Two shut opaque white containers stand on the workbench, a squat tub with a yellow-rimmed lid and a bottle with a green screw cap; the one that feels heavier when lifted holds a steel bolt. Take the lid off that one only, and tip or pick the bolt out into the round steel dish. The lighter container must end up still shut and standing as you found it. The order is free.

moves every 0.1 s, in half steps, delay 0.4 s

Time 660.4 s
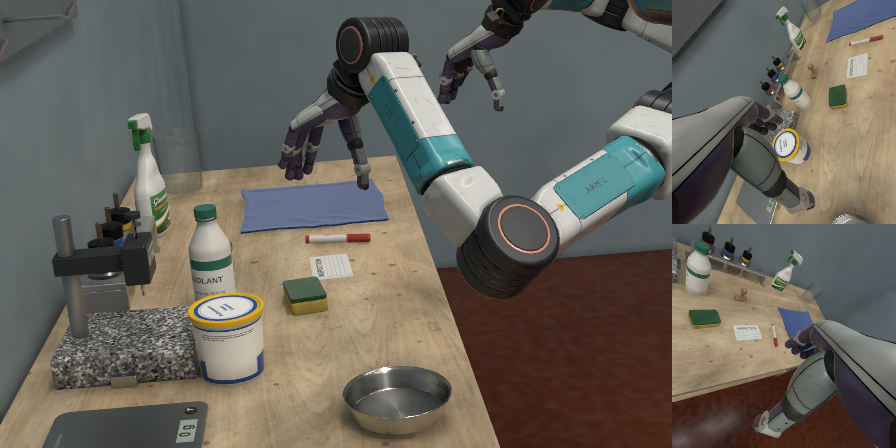C518 R548594681500600500427500568093t515490622i521603619m504605623r487605619l472601598e620561726 L489599601500600500573500432093t515510622i521397619m504395623r487394619l472398598e541607536

hold
Lt500502500i500498499m500499500
Lt500509498i500490495m500494497r500497499l500499500
Lt498518493i500480488m500485491r500491495l499494496
Lt500522487i500476483m500479486r500480487l499489492
Lt501518485i500485486m500481485r500481486l498484485
Lt500509491i500493492m500490491r500486488l498485485
Lt500503495i500498496m500494493r500495494
Lt500501498m500497497r500495495
Li500501501m500501500r500499499
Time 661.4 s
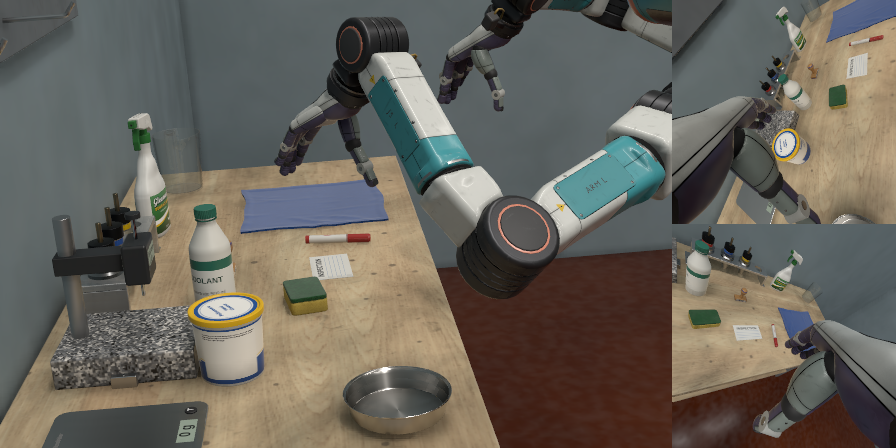C518 R548594681500600500427500568093t515490622i521603619m504605623r487605619l472601598e620561726 L489600601500600500573500432093t514531613i521374605m504377612r487379611l471390592e541607536

L499502504502496501500t500497502i500505505m500506505r500505505l501504505
L495504509507492503500t500493505i500508508m500509508r500510508l502507508
L489510517516484504500t500491508i500510509m500510509r500512509l502509510
L484518526521476506500t500490508i500511508m500511508r500511508l502509508
L481524533527468508500t500489507i500507505m500505504r500504503l501503503
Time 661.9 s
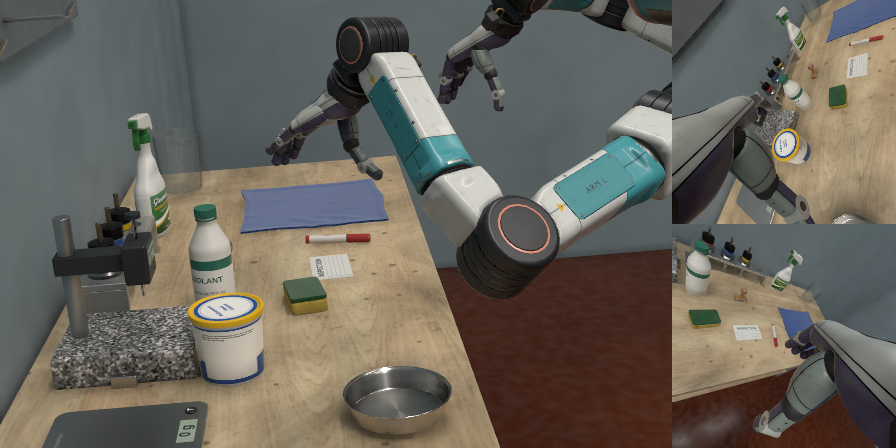C518 R548594681500600500427500568093t515490622i521603619m504605623r487605619l472601598e620561726 L489599601500600500573500432093t515537605i521371600m504369604r487369601l469378580e541607536

L478528541533462510500t500495503i500506504m500505504r500503503l500503503
R503498499 L475530544534460511500m500503503r500502502
L475532544536460512500t500500499m500503502
L475532544536458512500t500498500
L476532547534458511500t500497501i500501500
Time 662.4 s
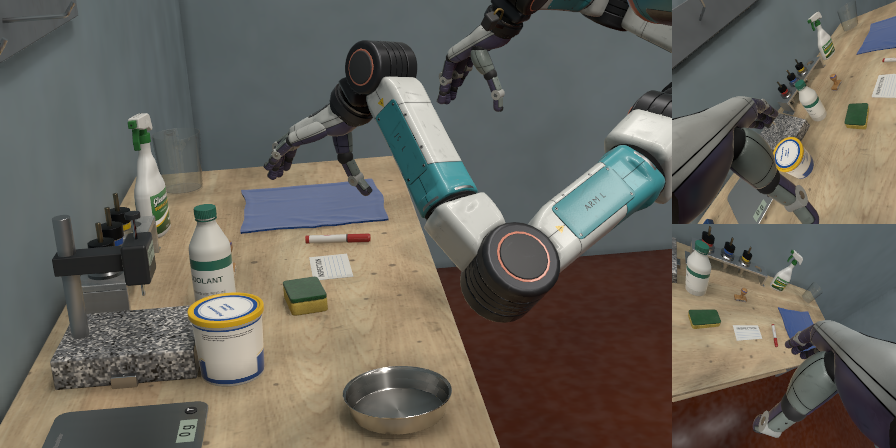C518 R548594681500600500427500568093t515490622i521603619m504605623r487605619l472601598e620561726 L485604609493598518586515451093t515523616i521385612m504383615r487384613l472389591e542616539

L476530547534460511500t500496501i500503501m500502500
L476530547536460512500t500499500i500501500m500501500
L476532547536460512500i500499500m500499500
L475532548536460512500m500499500
L475534548534458511500
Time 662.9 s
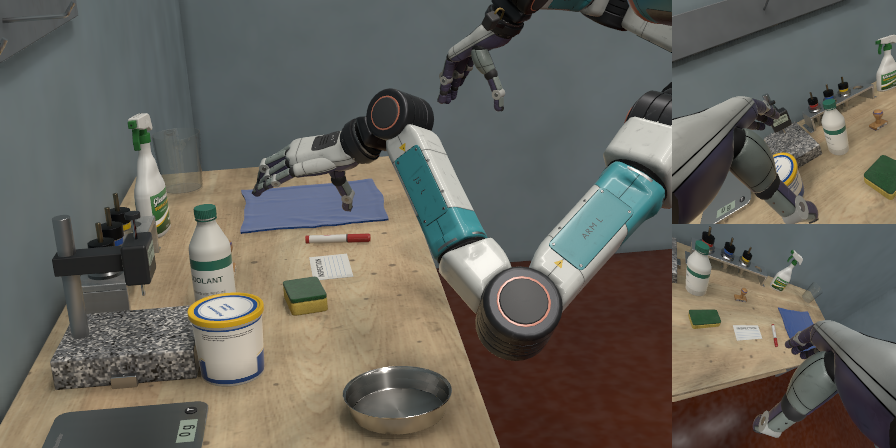C518 R548594681500600500427500568093t515490622i521603619m504605623r487605619l472601598e620561725 L477612622471586542594534496093t515520617i521388614m504386618r487386615l471391593e545633546

L475532548534458511500
L475532548536458512500
L475532548536458513500
L477532549534458513500e531532606
L477532551534458511500e524518605
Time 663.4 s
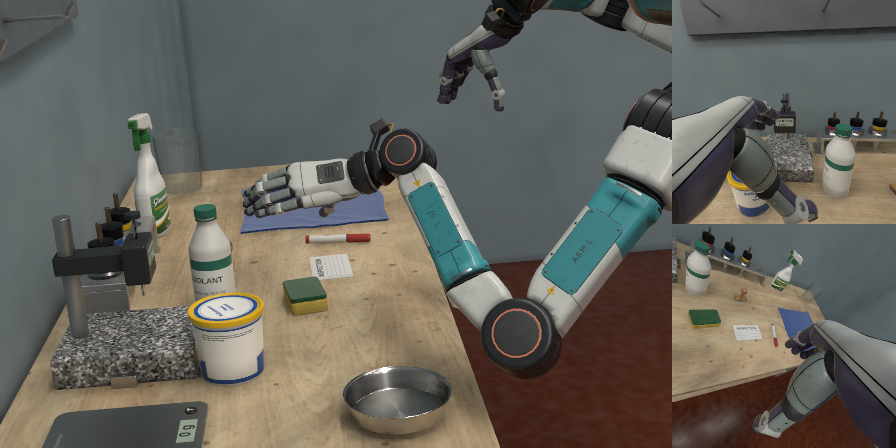C518 R548594681500600500427500568093t515490622i521603619m504605623r487605619l472601598e620561725 L469621636445566552583536543093t515519617i521388614m504386618r487386615l471391593e550652566

L475532550534458511500
L474534552534460511500e513492601
L477530551533462510500e491476576
L479526544531466509500e473466554
L482520530525472507500e474470541
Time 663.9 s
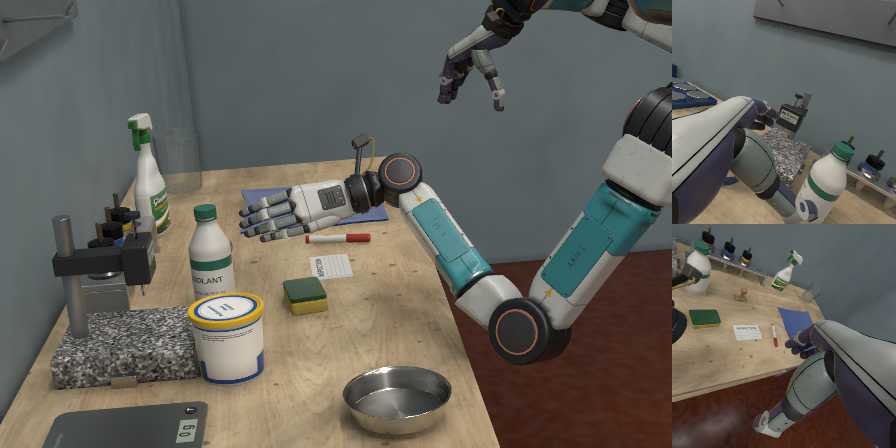C518 R548594681500600500427500568093t515490622i521603619m504605623r487605619l472601598e620561725 L461629649420542543555523580093t515519617i521388614m504386618r487386615l471391593e557662595

L489512519516482504500e487478536
L496506511507490503500e496488522
L499502504504496501500
L500500500
hold
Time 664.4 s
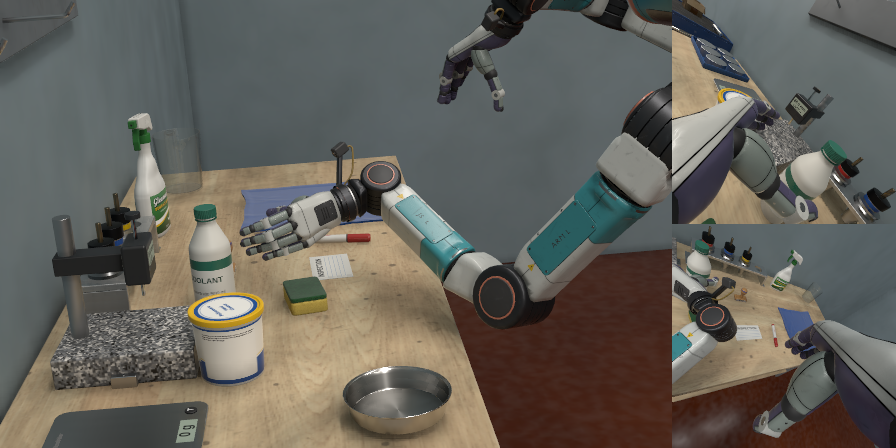C518 R548594681500600500427500568093t515490622i521603619m504605623r487605619l472601598e620561725 L454636660406525524526502597093t515519617i521388614m504386618r487386615l471391593e555656615

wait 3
L501498498
hold
hold
L500500500
L490506503
L476516506
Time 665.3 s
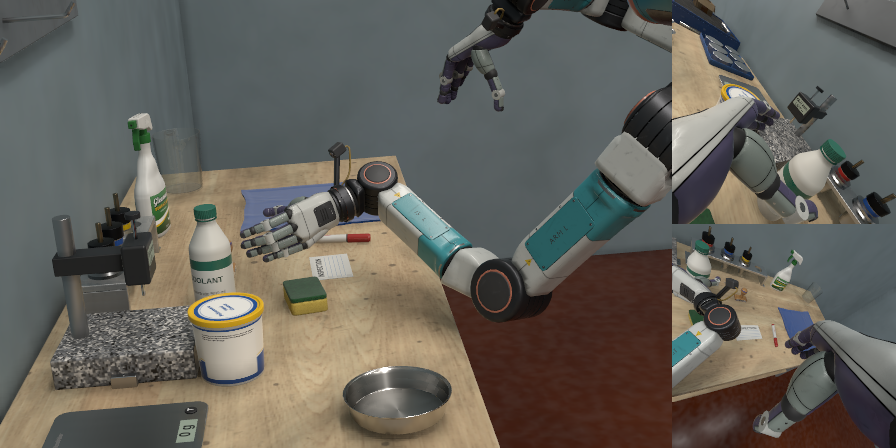C518 R548594681500600500427500568093t515490622i521603619m504605623r487605619l472601598e620561725 L454636661406524522523500597093t515519617i521388614m504386618r487386615l471391593e554655618

L456530509
L442540512t500499501i500503502m500502501r500504502l500501501
L441540514t500495503i500506504m500505503r500506503l500504503
L448536514m500505503
L455530513t500496502m500504502l500504503
L462524509t500498501m500502501r500501501
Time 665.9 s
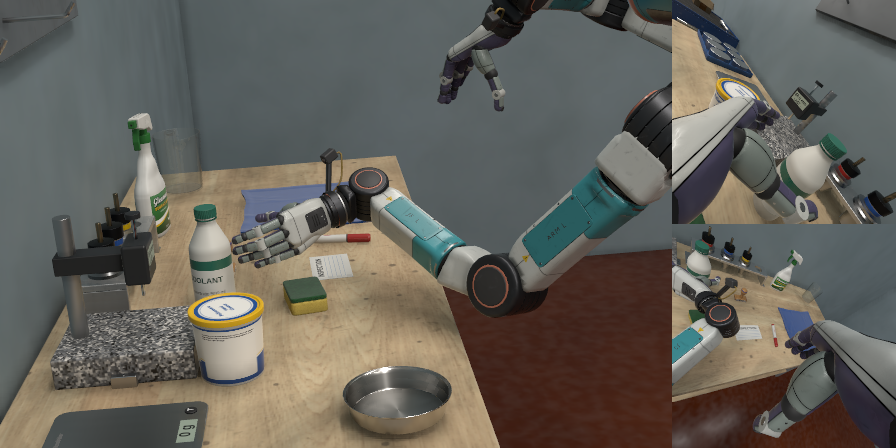C518 R548594681500600500427500568093t515490622i521603619m504605623r487605619l472601598e620561725 L449640662406524522523500597093t515519617i521388614m504386618r487386615l471391593e552652620

L472516507t500498501
L483510504t500498500i500503501m500501500
L493504502t500499500i500501500
hold
hold
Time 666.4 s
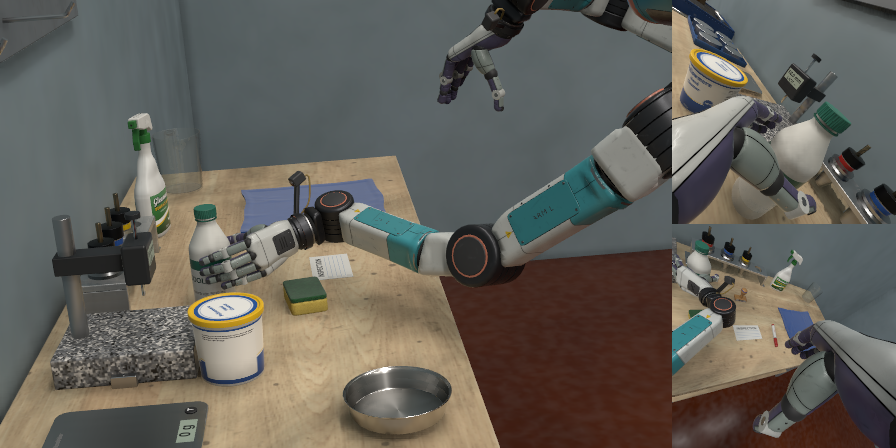C518 R548594681500600500427500568093t515490622i521603619m504605623r487605619l472601598e620561725 L434649665405524522523500597093t515514620i521394618m504392621r488392618l471396597e546642626

Li500501501m500500501r500503501l500503502
Lt500497502i500504502m500503502r500507501l501505503
Lt500493502i500507503m500507502r500510501l501507504
Lt500490501i500509503m500510501r500510500l501508504
Lt500491500i500510503m500511500r500510500l500508504
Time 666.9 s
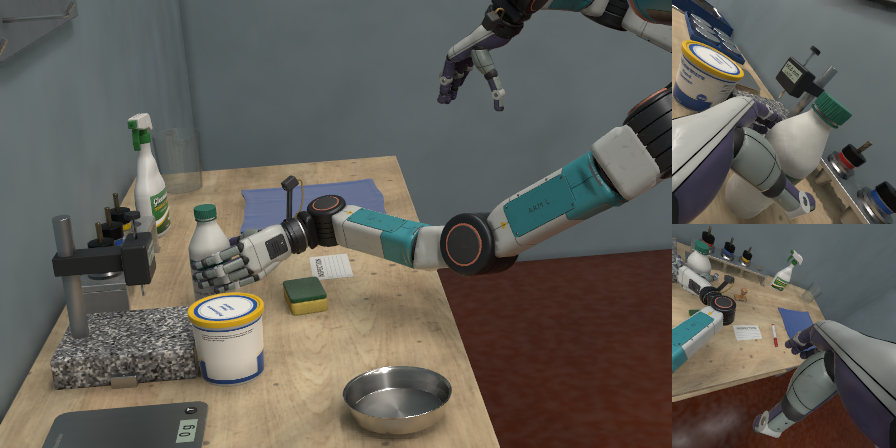C518 R548594681500600500427500568093t515490622i521603619m504605623r487605619l472601598e620561725 L432651666406524522523500597093t515512620i521395618m504393621r488392618l471396597e544639628

Lt500493500i500510502m500511500r500510500l500509503
Lt500492500i500510502m500510500r500511500l500509503
Lt500491500i500510501m500510500r500511500l500508503
Lt500490500i500511500m500511500r500511500
Lt500502500i500498500m500511500r500499500l500506501
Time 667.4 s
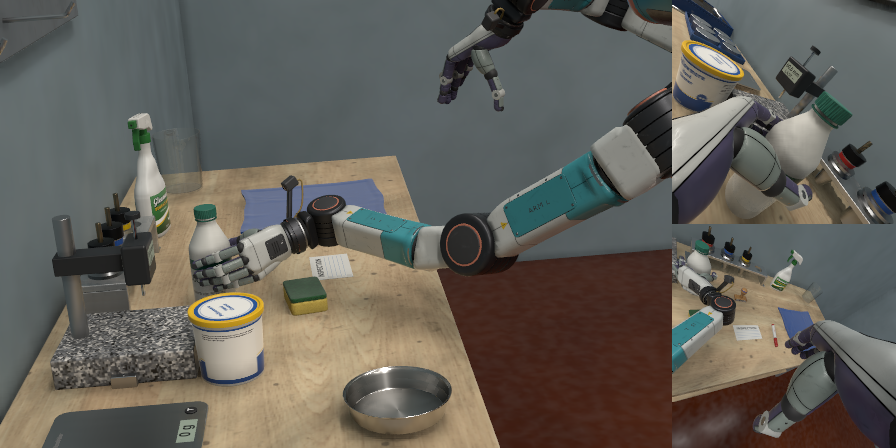C518 R548594681500600500427500568093t515490622i521603619m504605623r487605619l472601598e620561725 L432651666406524522523500597083t515502622i521405622m504403623r488406619l472407603e544639628

Lt500493500i500499500m500500499r500500499l500501500
Lt500477499i500507501m500502499r500502500
Lt501464494i499518500m500507498r500505500
Lt501463493i499521499m500512498
Lt501461491i499524498m500515497
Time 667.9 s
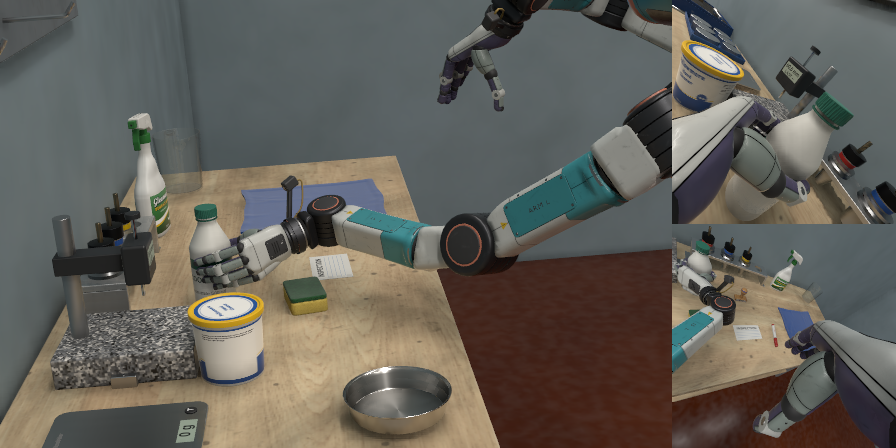C518 R548594681500600500427500568093t515490622i521603619m504605623r487605619l472601598e620561725 L432651666406524522523500597067t515498622i521416623m504417624r488418620l472418606e544639628

Ll500503501
Li500522498r501506500
hold
L500500500
hold
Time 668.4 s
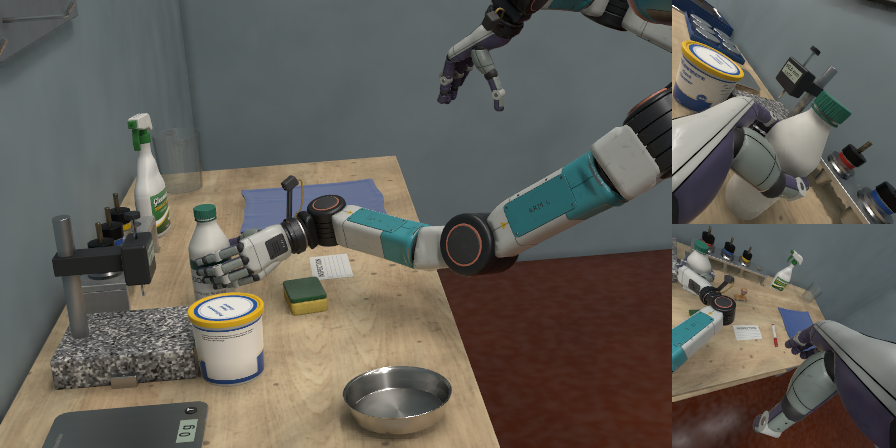C518 R548594681500600500427500568093t515490622i521603619m504605623r487605619l472601598e620561725 L432651666406524522523500597064t516494623i521415623m504415623r487416620l472418606e544639628

L500498500
L500492500
L500482500t499462491m501515498
L500468500
L503462499m501514498l501502500
L503466499
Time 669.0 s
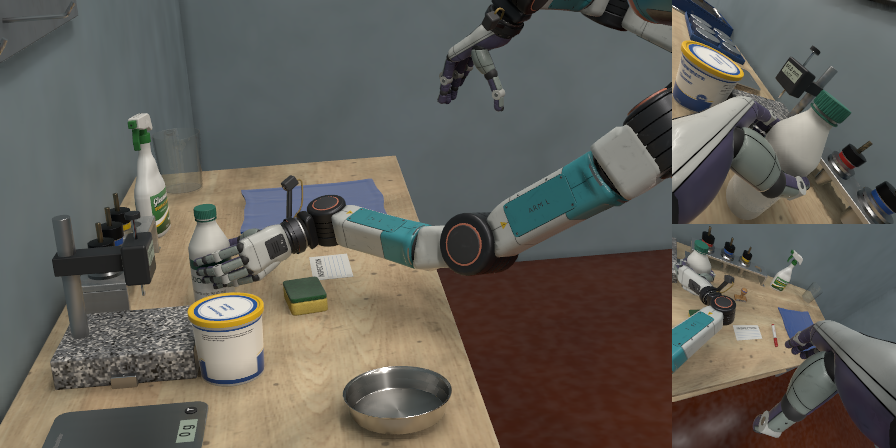C518 R548594681500600500427500568093t515490622i521603619m504605623r487605619l472601598e620561725 L432651666406524522523500597064t516494623i521416623m504415623r488417620l472420607e544639628

L501478498
L500486500t500462490l500500501
L500494500
hold
hold
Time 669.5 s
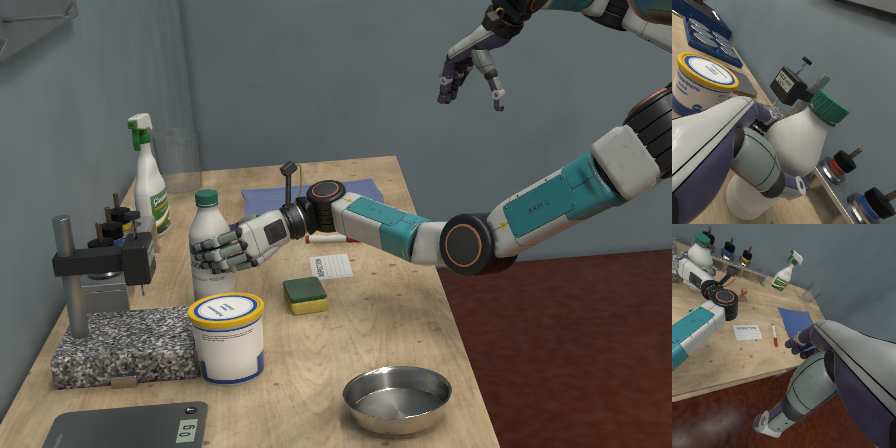C518 R548594681500600500427500568093t515490622i521603619m504605623r487605619l472601598e620561725 L432644666406524522523500597063t516494623i521416623m504416623r488417620l472421607e544639628

Lt499462490l500502500
hold
hold
Ll501500500
hold
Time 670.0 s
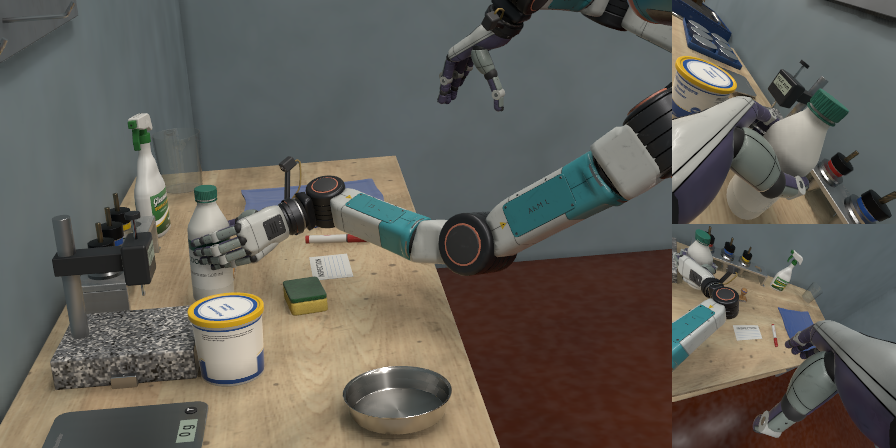C518 R548594681500600500427500568093t515490622i521603619m504605623r487605619l472601598e620561725 L432642666406524522523500597063t516494623i521416623m504416623r488416620l472420607e544639628

L500502500
L502508501
L502516501r500506499l500499500
L501526498
L501528498
L502526501r500507500l500501500
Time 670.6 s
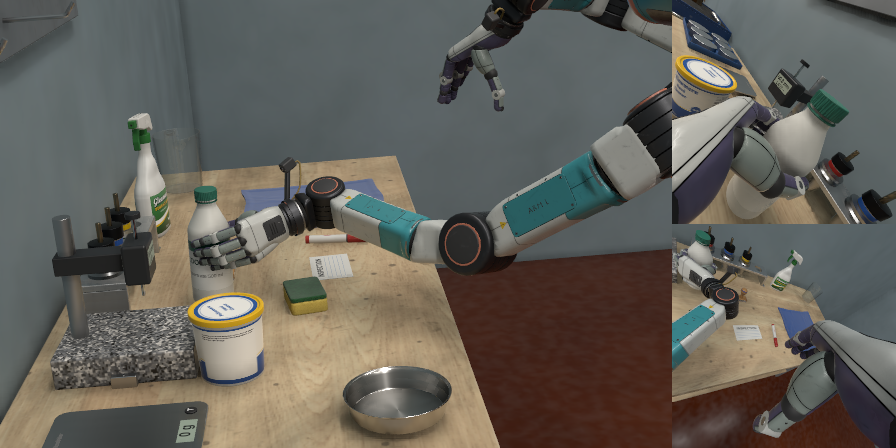C518 R548594681500600500427500568093t515490622i521603619m504605623r487605619l472601598e620561725 L432643666406524522523500597063t515494623i521416623m504416623r488416620l473420607e544639628

L502518501
L500510500
Ll500498500
Ll500501500
Ll500499500
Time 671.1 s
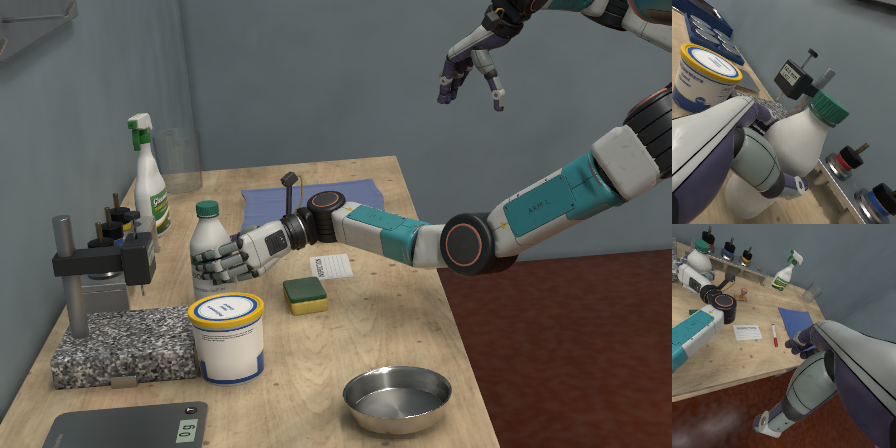C518 R548594681500600500427500568093t515490622i521603619m504605623r487605619l472601598e620561725 L432650666406524522523500597063t515494623i521416623m504416623r488416619l472419607e544639628

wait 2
Lt500478497i500512500m500508499r500504500
Lt500498500i500501500m500501500r500501500l500501500
Lt500501500i500499500m500499500r500499500
Ll500499500
Lt500499500i500499500m500499500r500498500
Lt500499500m500499500l500498500
Lt500503500i500496500m500496500r500495500l500496499
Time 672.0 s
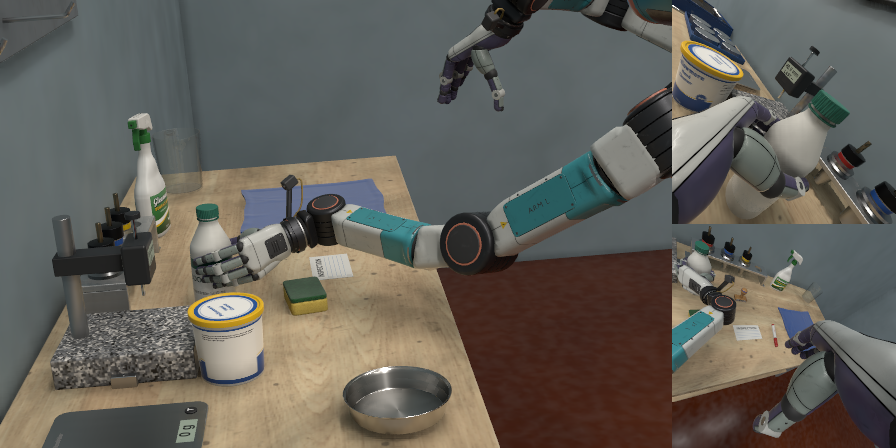C518 R548594681500600500427500568093t515490622i521603619m504605623r487605619l472601598e620561725 L432650666406524522523500597066t515496623i521415623m504415623r488416619l472419606e544639628

Lt500505499i500493499m500493500r500493500l500493498
Lt500506499i500491499m500490500r500491500l500490497
Lt500506499i500492498m500489500r500490500l500490496
Lt500507500i500492498m500489500r500489500l500490496
Lt500509499i500491497m500489498r500489499l500492496
Lt500510497i500490495m500490496r500489497l500493496
Lt500510495i500490495m500490494r500492496l500491494
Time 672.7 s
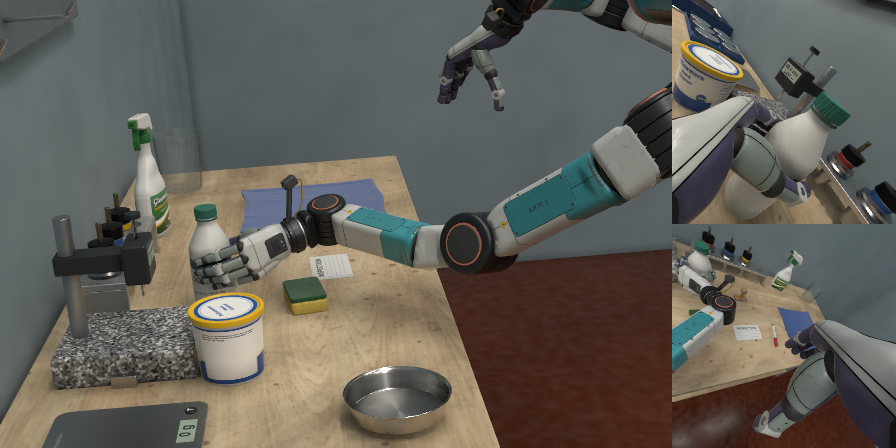C518 R548594681500600500427500568093t515490622i521603619m504605623r487605619l472601598e620561725 L432650666406524522523500597080t515501622i521407622m504407623r487407620l472410604e544639628

Lt499507496i500490495m500494496r500494496
Lt500504498i500495497r500496497l500494496
Li500499499m500499500
hold
hold
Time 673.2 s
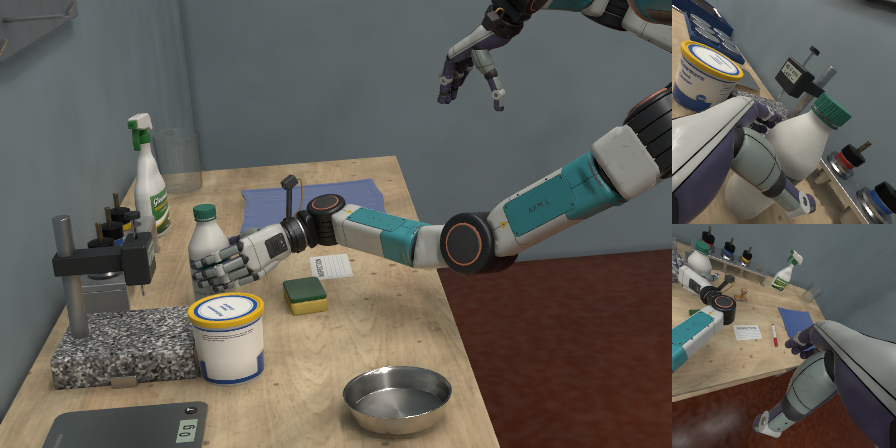C518 R548594681500600500427500568093t515490622i521603619m504605623r487605619l472601598e620561725 L432650666406524522523500597093t515515620i521392617m504389619r487390617l472396597e544639628

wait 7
L503500499
L504498500
L510494497
L517488496
L529482492
L543472488
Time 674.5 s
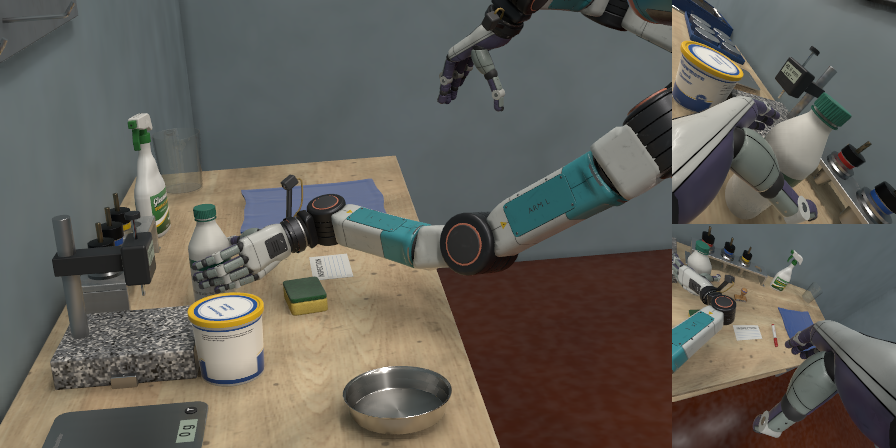C518 R548594681500600500427500568093t515490622i521603619m504605623r487605619l472601598e620561725 L432650666406524522523500597093t515518618i521388614m504386618r487386614l472391593e544639628

L555464484
L567456480e529546464
L571454471
L564456456501500503500
L553464439t500502499i500498498m500498499r500498499l500498498
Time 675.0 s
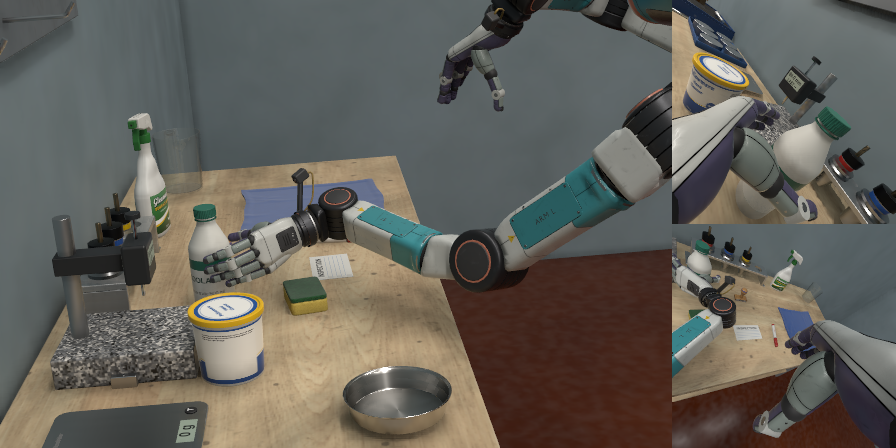C518 R548594681500600500427500568093t515490622i521603619m504605623r487605619l472601598e620561725 L438647665406524522523500597093t515518618i521388614m504386618r487386614l472391593e548646624

L541474419500502504500t499506498i500495496m500495497r500494496l499495496
L532484405500502504500t499508496i500492493m500492493r500492495l499495495e519534415
L527492401500502504500t500511492i500490492m500491493r500493495l498493492e520528407
L525498400500502504500t501511491i500490492m500491492r500493494
L525500398500502504500i500494495r500494494l499495495
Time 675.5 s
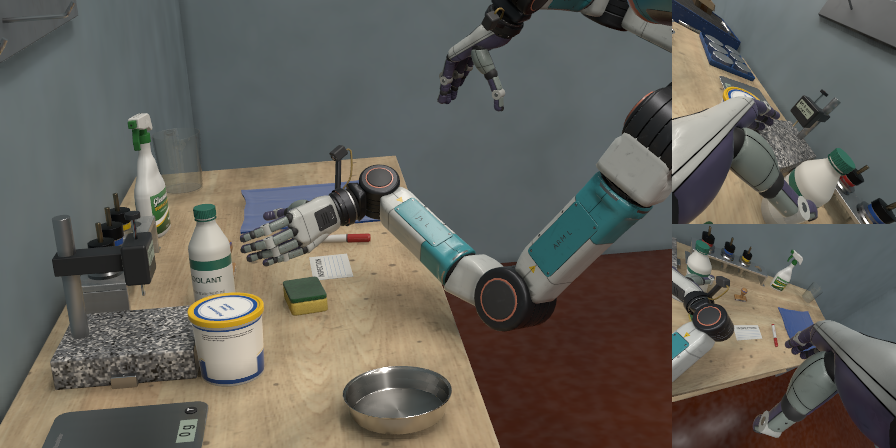C518 R548594681500600500427500568093t515490622i521603619m504605623r487605619l472601598e620561725 L456635655406524523524500597093t515519618i521387614m504386618r487386614l472390592e556658613

L525504400502502505500r500495496l499496496
L522514408502502505500e538512410
L520532418500502504500e543508414
L518554430e553508426
L516568442501500503500e556506442
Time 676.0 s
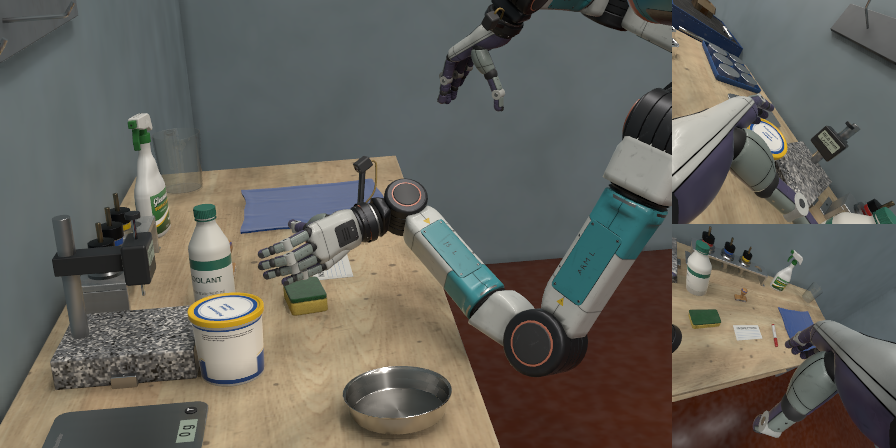C518 R548594681500600500427500568093t515490622i521603619m504605623r487605619l472601598e620561726 L464634628406520526527500596093t515534608i521374603m504373607r487374605l470381583e563666589

L512570451501500503500e552504453
L510564463e542504467
L507546475499500502500
L505526487
L502510494
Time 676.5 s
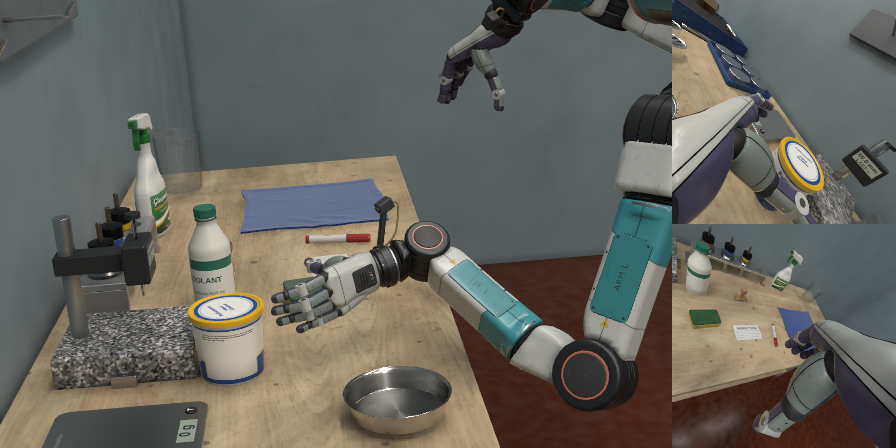C518 R548594681500600500427500568093t515490622i521603619m504605623r487605619l472601598e620561725 L469644607406517528529500596093t515534607i521373602m504372606r487371603l469379580e577668567

hold
hold
L490502503
L476506506
L457512512
